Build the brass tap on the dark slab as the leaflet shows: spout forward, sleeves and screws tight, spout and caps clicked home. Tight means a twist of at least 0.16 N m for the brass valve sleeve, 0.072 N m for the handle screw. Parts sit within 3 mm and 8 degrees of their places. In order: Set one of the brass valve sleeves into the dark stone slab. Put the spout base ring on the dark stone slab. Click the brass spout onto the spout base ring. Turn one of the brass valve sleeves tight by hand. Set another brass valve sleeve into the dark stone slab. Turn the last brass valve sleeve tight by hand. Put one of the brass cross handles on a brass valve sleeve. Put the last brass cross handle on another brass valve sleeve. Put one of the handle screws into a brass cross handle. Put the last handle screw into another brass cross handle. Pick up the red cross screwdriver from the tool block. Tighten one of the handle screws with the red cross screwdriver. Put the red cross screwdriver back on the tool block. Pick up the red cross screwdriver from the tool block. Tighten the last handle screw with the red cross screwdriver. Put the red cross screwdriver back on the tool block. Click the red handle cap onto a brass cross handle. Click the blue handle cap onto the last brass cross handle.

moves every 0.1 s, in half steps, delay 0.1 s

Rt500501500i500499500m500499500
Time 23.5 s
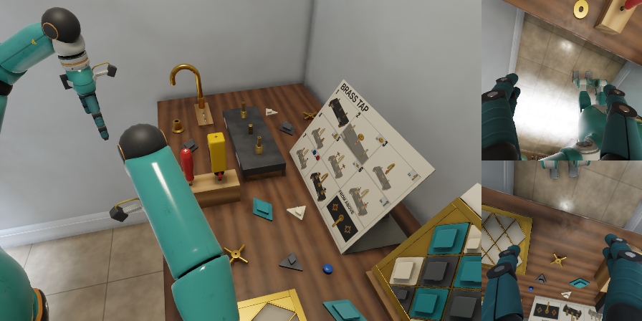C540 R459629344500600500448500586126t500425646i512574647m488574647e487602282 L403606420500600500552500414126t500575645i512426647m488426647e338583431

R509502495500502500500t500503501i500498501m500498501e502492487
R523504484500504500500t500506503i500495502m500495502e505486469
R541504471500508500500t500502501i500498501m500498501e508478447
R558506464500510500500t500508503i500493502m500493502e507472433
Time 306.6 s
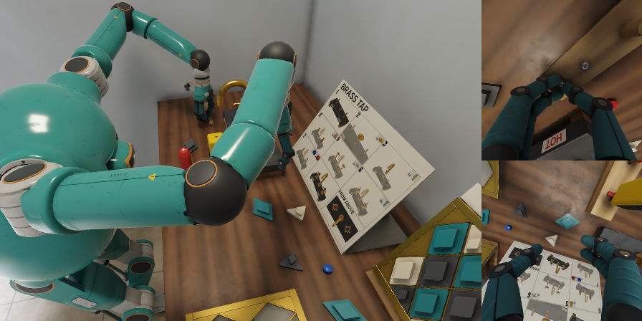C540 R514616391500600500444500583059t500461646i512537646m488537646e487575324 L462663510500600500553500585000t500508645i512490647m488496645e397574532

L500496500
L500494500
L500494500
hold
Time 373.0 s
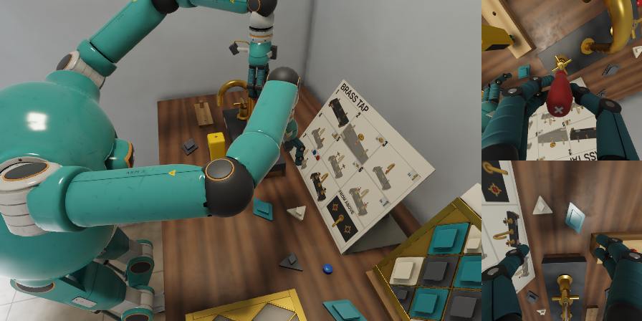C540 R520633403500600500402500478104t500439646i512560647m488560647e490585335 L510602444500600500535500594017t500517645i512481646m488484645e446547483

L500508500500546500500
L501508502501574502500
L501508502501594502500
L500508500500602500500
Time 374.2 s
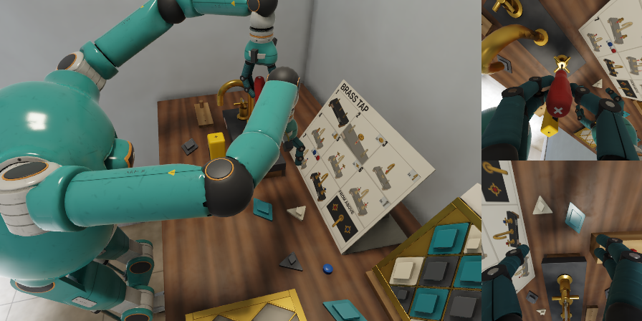C540 R520633403500600500402500478104t500439646i512560647m488560647e490585336 L511602444500600500572500431017t500517645i512481646m488485645e450556487

L498508501500606500500
L500508500500604500500
L500508500501606502500e504512502
L500508500501606502500
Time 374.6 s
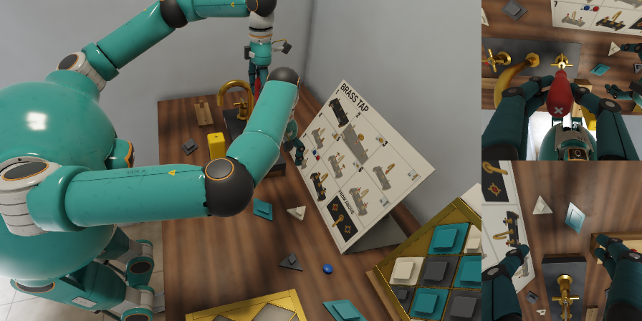C540 R520633403500600500402500478104t500439646i512560647m488560647e490585336 L510602444501600500503500400017t500517645i512481646m488485645e451559488

L500508500500606500500
L501508502500606500500
L503508501501606502500
L503506501501606502500
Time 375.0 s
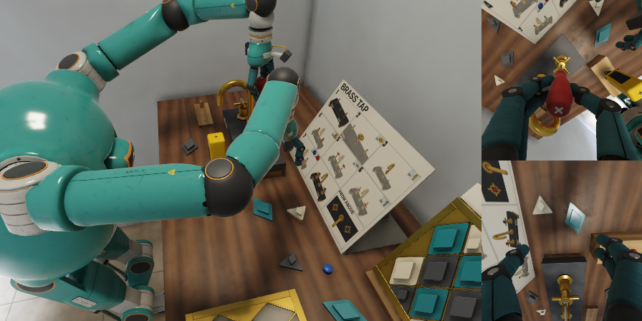C540 R520634403500600500402500478104t500439646i512560647m488560647e490585336 L510602444501600500431500428017t500517645i512481646m488485645e452562488

L500506500501606502500e504508500
L499506503501606502500
L501506502501600502500
L501506502500582500500
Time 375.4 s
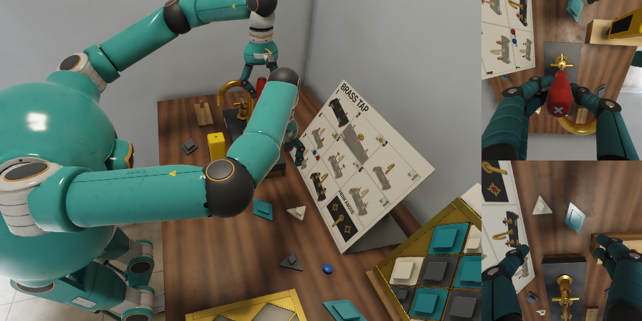C540 R520633403500600500402500478104t500439646i512560647m488560647e490585335 L511602444500600500400500498017t500517645i512481646m488485645e453564488

L500508500500560500500
L500508500501534502500
hold
hold
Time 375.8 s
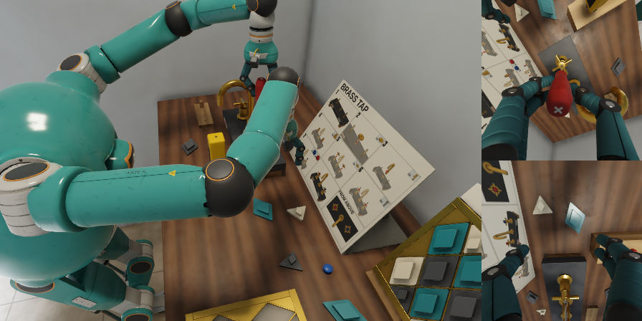C540 R520633403500600500402500478104t500439646i512560647m488560647e490585335 L511602444500600499406500534017t500517645i512481646m488485645e454565488

L499504503
L499502503
L501498502502500499500
L500494500
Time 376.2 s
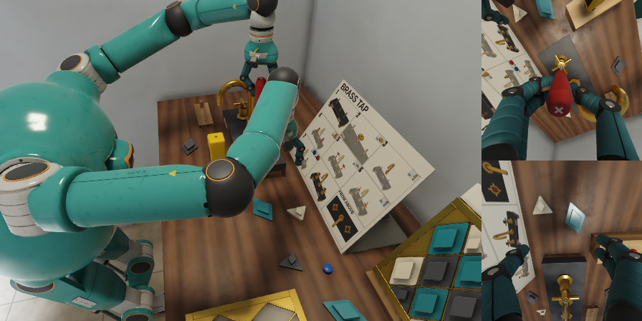C540 R520634403500600500402500478104t500439646i512560647m488560647e490585336 L511602444500600500406500534017t500517645i512481646m488485645e454565488

L499492498
L499492498500498500500
L500496500500480500500
L498500501500454500500
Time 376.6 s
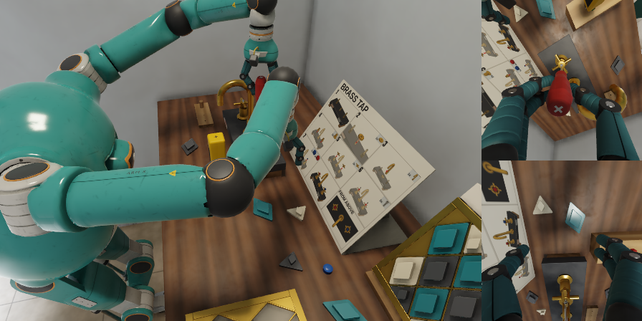C540 R520633403500600500402500478104t500439646i512560647m488560647e490585335 L510600444500600500405500532017t500517645i512481646m488485645e453564488

L498500501500428500500e494488501
Re500502500 L500500500500408500500
L500500500500398500500
L501506502498394501500e498492501
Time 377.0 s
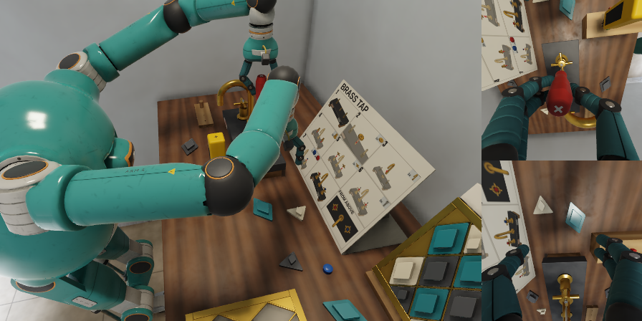C540 R520634403500600500402500478104t500439646i512560647m488560647e490586336 L510601444500600500403500475017t500517645i512481646m488485645e453563488

L502492499499396498500
L499500498500396500500
L499506498500396500500
L502500499500396500500
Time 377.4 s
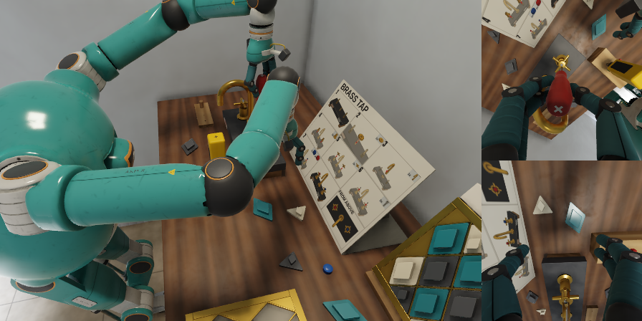C540 R520634403500600500402500478104t500439646i512560647m488560647e490585336 L510601444500600500449500414017t500517645i512481646m488485645e452560487

L500500500500396500500e492484498
L499500498500396500500
L500500500500396500500
L501502502500396500500
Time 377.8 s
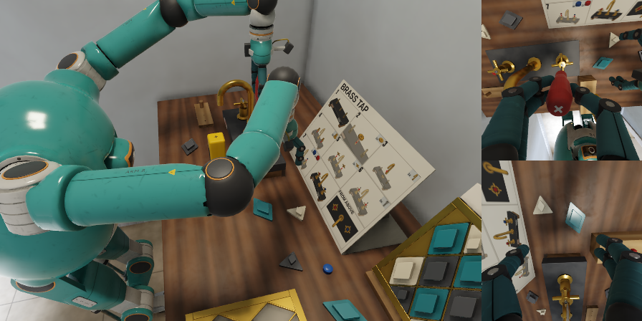C540 R520633403500600500402500478104t500439646i512560647m488560647e490585336 L510601444500600500525500403017t500517645i512481646m488485645e451557487

L500500500500396500500
L500498500500396500500e492484495
L500498500500396500500
L500498500500396500500
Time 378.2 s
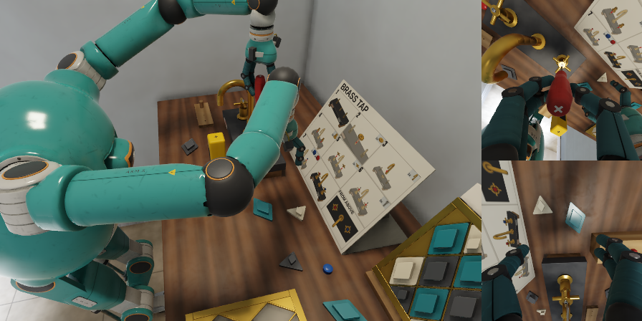C540 R520634403500600500402500478104t500439646i512560647m488560647e490585336 L511601444500600500586500450017t500517645i512481646m488485645e450554486

L500496500499396498500
L498500501500398500500
L498500501500396500500e491480493
L499498498500396500500
